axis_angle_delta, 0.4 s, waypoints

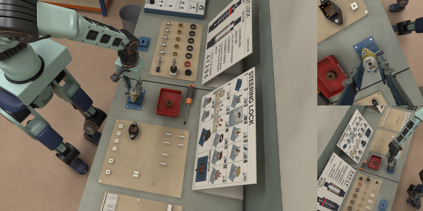R 384 199 892, 0 0 -100, -99 -12 0, 34. Base. Camera 762 -244 1768, -24 42 -87, 87 50 0

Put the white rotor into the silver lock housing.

position: -0.1 0.0 -0.3; rotation: 0.88 0.33 -0.35 0.2; gripper: 0.0
base: 0.0 0.0 0.0
